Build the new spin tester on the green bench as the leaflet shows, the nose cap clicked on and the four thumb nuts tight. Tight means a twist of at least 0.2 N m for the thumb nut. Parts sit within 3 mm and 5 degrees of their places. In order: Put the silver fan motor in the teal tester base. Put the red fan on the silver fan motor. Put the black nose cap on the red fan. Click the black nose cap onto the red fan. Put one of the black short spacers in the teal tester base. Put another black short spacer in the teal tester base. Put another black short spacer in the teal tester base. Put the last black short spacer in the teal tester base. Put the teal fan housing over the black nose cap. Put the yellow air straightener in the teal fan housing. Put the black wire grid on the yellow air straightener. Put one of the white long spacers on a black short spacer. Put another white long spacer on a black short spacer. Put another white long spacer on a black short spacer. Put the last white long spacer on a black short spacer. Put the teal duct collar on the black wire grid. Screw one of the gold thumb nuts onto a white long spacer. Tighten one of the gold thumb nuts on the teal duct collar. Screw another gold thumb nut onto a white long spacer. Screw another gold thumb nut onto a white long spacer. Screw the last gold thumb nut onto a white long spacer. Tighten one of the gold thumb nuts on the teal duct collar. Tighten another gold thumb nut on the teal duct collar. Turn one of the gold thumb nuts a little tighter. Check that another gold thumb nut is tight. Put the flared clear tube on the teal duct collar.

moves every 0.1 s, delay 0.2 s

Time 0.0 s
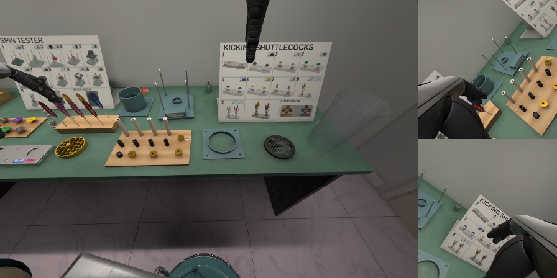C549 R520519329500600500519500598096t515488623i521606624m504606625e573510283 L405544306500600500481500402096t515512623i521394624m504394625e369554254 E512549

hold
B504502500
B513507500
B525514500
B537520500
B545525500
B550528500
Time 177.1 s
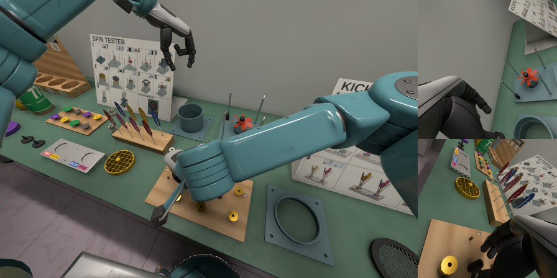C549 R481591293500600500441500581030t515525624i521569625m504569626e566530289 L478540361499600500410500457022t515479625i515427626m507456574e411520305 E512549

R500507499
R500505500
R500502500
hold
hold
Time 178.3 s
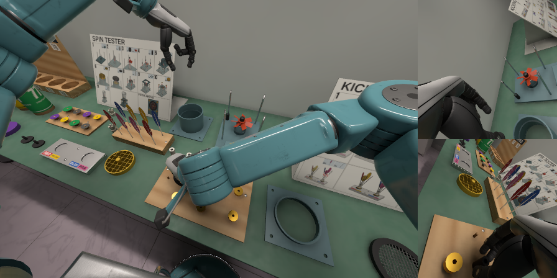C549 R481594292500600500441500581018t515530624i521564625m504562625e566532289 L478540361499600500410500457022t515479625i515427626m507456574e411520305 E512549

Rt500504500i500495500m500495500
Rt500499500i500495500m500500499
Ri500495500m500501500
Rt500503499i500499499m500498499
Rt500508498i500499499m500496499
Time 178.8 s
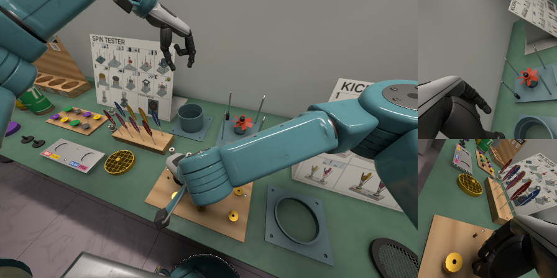C549 R481594293500600500441500581009t516533625i521558626m504557626e566532289 L478540361499600500410500457022t515479625i515427626m507456574e411520305 E512549

Rt500507499i500499499m500497499
Ri500497499
Rm501497499
R500499500
R500494500t500506498m500496499e500493500
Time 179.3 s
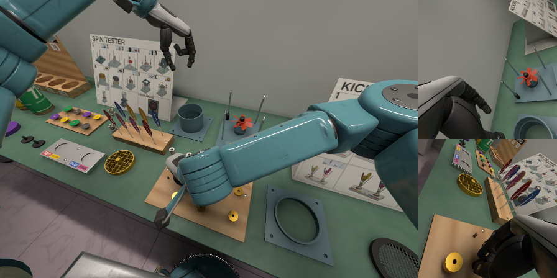C549 R481594293500600500441500581007t516535625i521557625m504557625e566532289 L478540361499600500410500457022t515479625i515427626m507456574e411520305 E512549

R500489500
R500487500i499497499m500496498
R500486500
R500481500
R500475500
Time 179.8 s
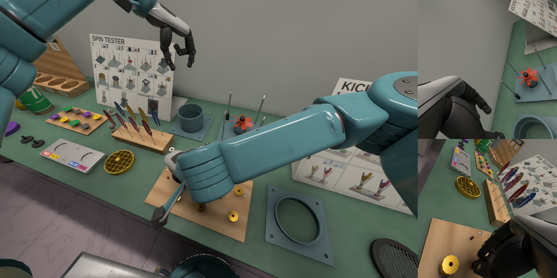C549 R481590292500600500441500581006t516535624i521556625m504557626e566529288 L478540361500600500410500457022t515479625i515427626m507456574e411520305 E512549

R500469501t499507498e503479496
R501465501
R506465505499501500500
R512469510499502500500m500496498
R522473519500504500500
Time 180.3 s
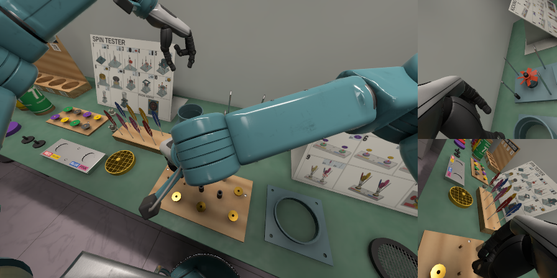C549 R481577293500600501441500580007t516535624i521556625m504557626e568521287 L478541361500600500410500457022t515479625i515427626m507456574e411520305 E512549

R530477526500506500500i500496499
R535479531500508500500
R537481533500508500500e529493489
R537481533500508500500t499508498i500497499
R537482534500508500500
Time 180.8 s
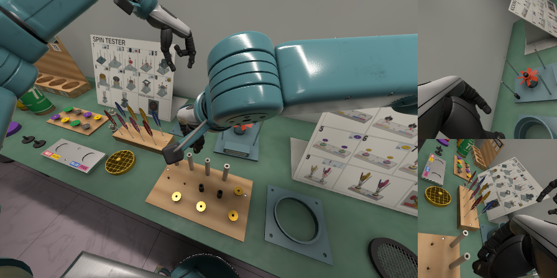C549 R493563304500600500448500585006t516535624i521556625m503557625e580516284 L478541361500600500410500457022t515479625i515427626m507456574e411520305 E512549

R537482534500508499500
R537485533500508499500
R535489533500508500500e516499491
R533493532501507500500
R532495531501507500500
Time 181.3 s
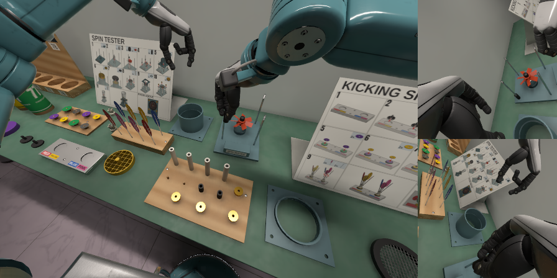C549 R513552321500600499461501592006t515535625i521556625m503557625e592514278 L478540360500600501410500457022t515479625i515427626m507456574e411519305 E512549

R531497531500507500500
R531498532500507500500
R530498532500507499500
R530499532501508499500e499500501
R529500532501508500500m501495498
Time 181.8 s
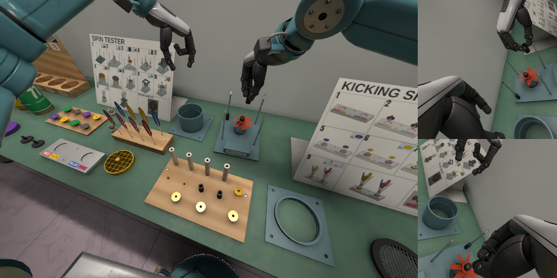C549 R529550338500600499473501596006t515536624i521556625m503557625e597516276 L478540361499600500410500457022t515479625i515427626m507456574e411520304 E512549

R529500531501507500500
R526500528500506500500
R520501522500505499500
R513503516501503499500
R508507509501502500500
